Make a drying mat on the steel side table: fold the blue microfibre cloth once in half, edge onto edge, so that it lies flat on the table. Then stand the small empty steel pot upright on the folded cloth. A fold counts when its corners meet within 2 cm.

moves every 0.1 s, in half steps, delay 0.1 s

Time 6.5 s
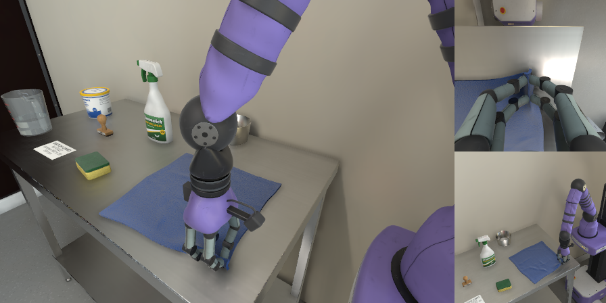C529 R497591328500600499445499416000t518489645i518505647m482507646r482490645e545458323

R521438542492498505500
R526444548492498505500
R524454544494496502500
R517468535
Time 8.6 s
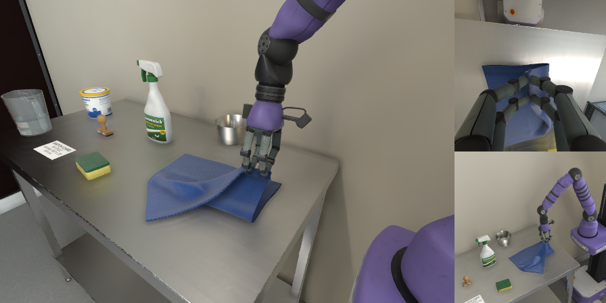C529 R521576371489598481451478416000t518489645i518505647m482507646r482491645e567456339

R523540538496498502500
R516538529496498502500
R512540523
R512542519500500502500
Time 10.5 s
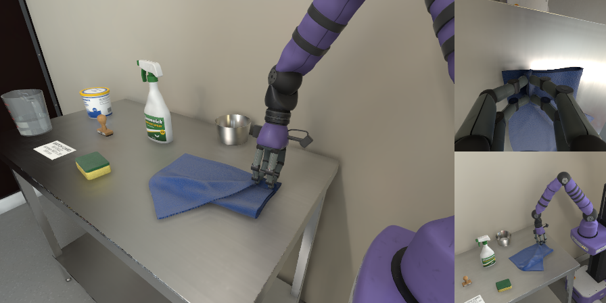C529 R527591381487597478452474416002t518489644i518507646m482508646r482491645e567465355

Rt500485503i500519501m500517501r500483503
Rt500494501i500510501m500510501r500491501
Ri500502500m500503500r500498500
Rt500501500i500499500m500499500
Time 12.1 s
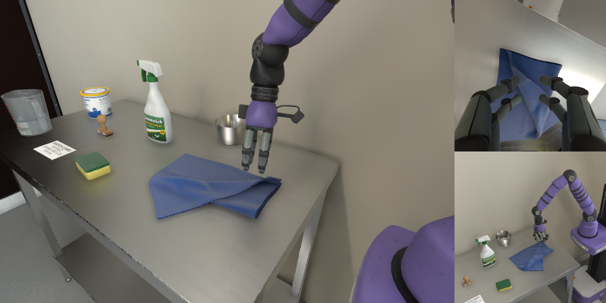C529 R515576377494598483482482403031t518477646i518523646m482523646r482477646e564459344

R417496465510468499500
R415496463508468499500
R415498465508468501500
R417504465510468501500
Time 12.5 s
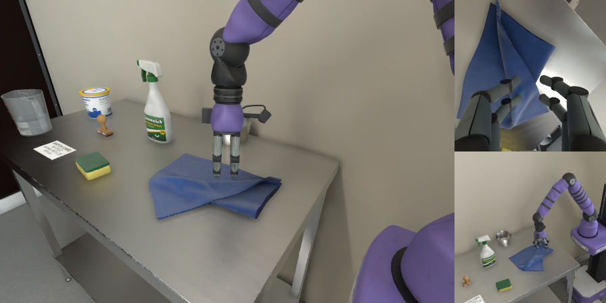C529 R497575369498599489507489401031t518477646i518523646m482523646r482477646e555461343

R419510466510468501500
R421516466510468501500
R427522470508468501500
R433526471508472499500
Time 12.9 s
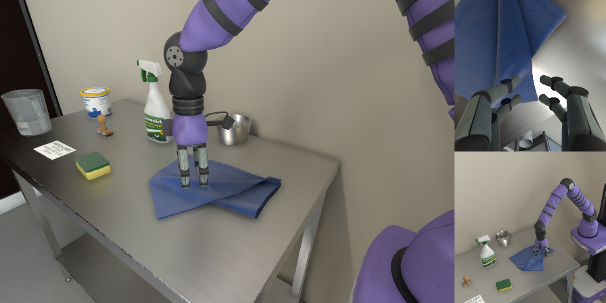C529 R479579362500600496531496405031t518477646i518523646m482523646r482477646e543467343

R448524476506478500500
R464520483506484502500
R481510491504490502500
hold
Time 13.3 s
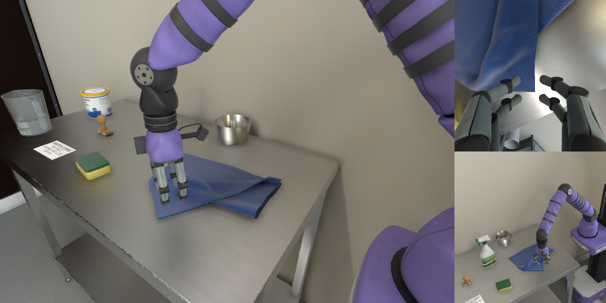C529 R471583358500600500543500410031t518477646i518523646m482523646r482477646e536471343

R500500500
hold
hold
R500510500
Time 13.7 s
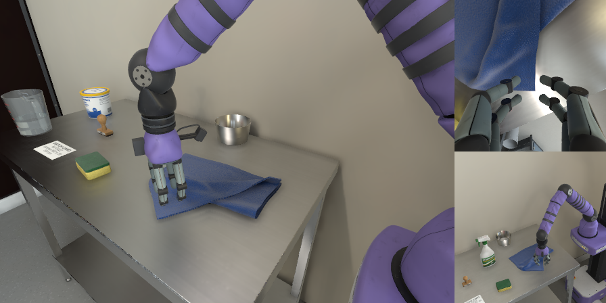C529 R471583358500600500543500410031t518477646i518523646m482523646r482477646e536471343

R498522502
R496534502e482516503
R496538502e480518504
R498532500e484516505
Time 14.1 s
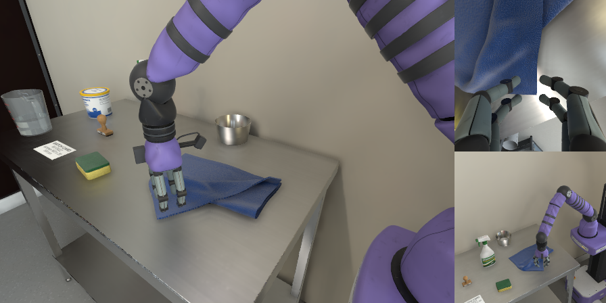C529 R470590359500600500543500410031t518477646i518523646m482523646r482477646e532474344

R500524500e488512505
R500520500e490508503
R500518500
R500510500
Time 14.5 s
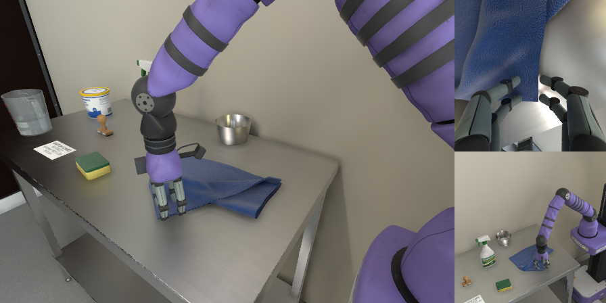C529 R470594359500600500543500410030t518477646i518523646m482523646r482478646e530476345

hold
Rr500499501
hold
Rt500500501i500499500m500499500r500500501
Rt500504500i500496500m500496500r500503500
hold
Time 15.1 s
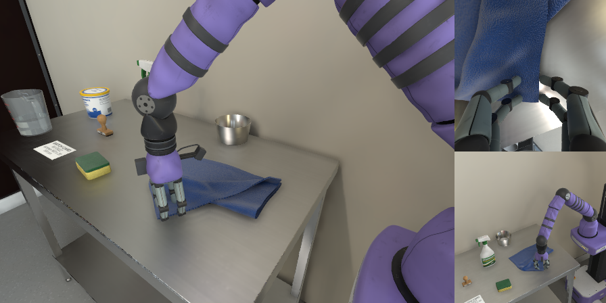C529 R470594359500600501543501410028t518479646i518522646m482522646r482478646e530476345

R502506498t500504500i500496500m500495500r500504500
Rt500504500i500496500m500495500
Ri500496500m500495500r500503501
Rt500503500i500496500m500495500r500503501
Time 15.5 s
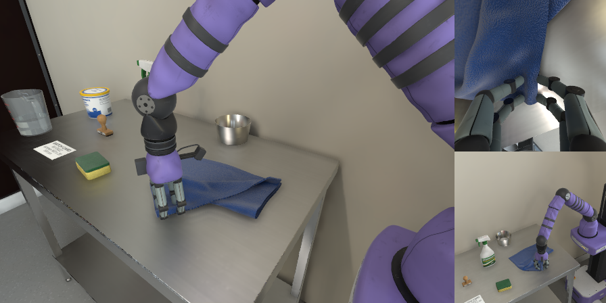C529 R470595359500600501543501410017t518484646i518517646m482516646r482482646e530476345

Rt500503501i500496500m500495500r500503501
Rt500503501i500496500m500495500r500504501
Rt500504500i500496500m500495500
Rt500505500i500495500m500495500r500504500
Rt500505500i500495500m500494499r500505500
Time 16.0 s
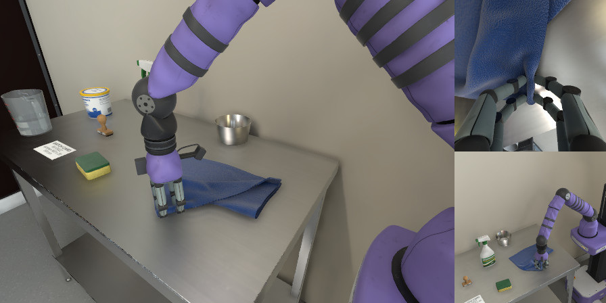C529 R470594359499600501543501410010t518488647i518514647m482512648r482486647e530476345

Rt501500500i500494499m500493499r500501500
Rt500499500i500492499m500492499
Ri500491499m500491499
Rm500491498r500501500
Rt500505498i500490496m500491496r500507498
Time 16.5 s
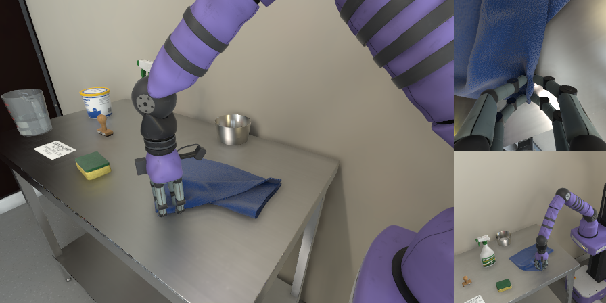C529 R470594359500600501543501410009t518487647i518511649m482506648r482485647e530476344

Rt500519491i500472484m500474484r500526488
Rt500530482i500458469m500460469r500540474
Rt500531480i500456464m500456462r500545468
Rm500457463
R502494504498504500500i500457465
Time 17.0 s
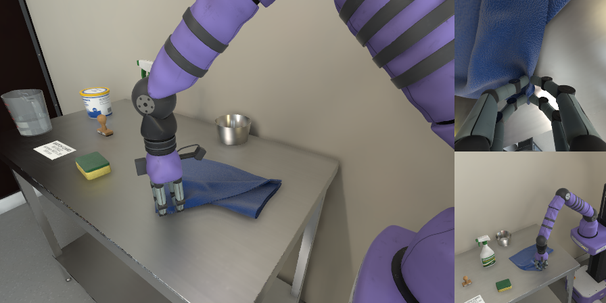C529 R470595359500600501543501410001t518491645i518507646m482504646r482488645e530476345

R501480510496508500500r500543469
R500462522494516500500
R500446530494522498500
R503442538492526499500
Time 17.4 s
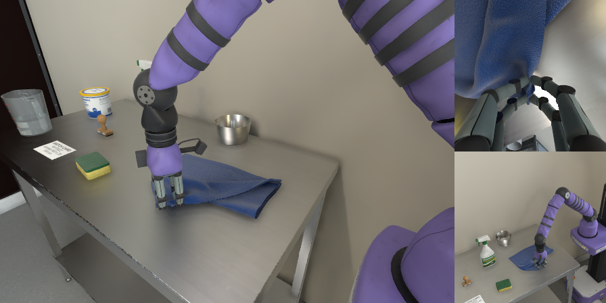C529 R470589362500600497535498406001t518491645i518507646m482504646r482488645e534474346

R501448542492528501500
R501458542494524500500
R501468536494518500500
R500482522496510500500
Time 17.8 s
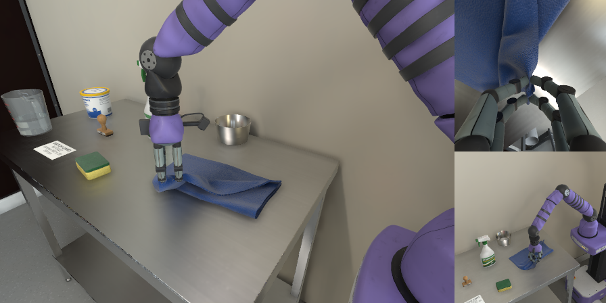C529 R470578371499600493517493402000t518491645i518507646m482504646r482488645e538473349

R499494508
hold
hold
hold
